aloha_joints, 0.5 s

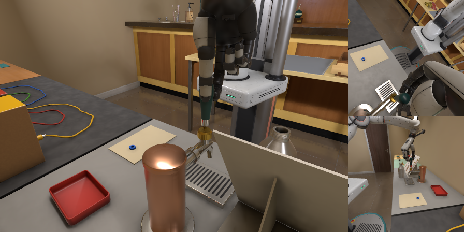R joints -36 40 55 -47 131 133, 578 350 261, 25 19 -95, -78 -54 -31, 22, tips 23 41 176, 34 87 178, 8 82 178, -14 57 93, -30 56 84. Torso joints 530. Base. Camera 888 642 415, -54 -71 -45, -79 61 -2
[-0.620, 0.696, 0.956, -0.818, 2.288, 2.319, 0.16, 0.023, 0.041, 0.176, 0.034, 0.087, 0.178, 0.008, 0.082, 0.178, -0.014, 0.057, 0.093, -0.030, 0.056, 0.084, 0.530, 0.000, 0.000, 0.000]

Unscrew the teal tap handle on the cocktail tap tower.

[-0.666, 0.539, 1.204, -0.894, 1.891, 1.486, 0.04, 0.025, 0.077, 0.163, 0.030, 0.065, 0.171, 0.007, 0.065, 0.170, -0.014, 0.058, 0.085, -0.029, 0.057, 0.077, 0.530, 0.000, 0.000, -0.001]
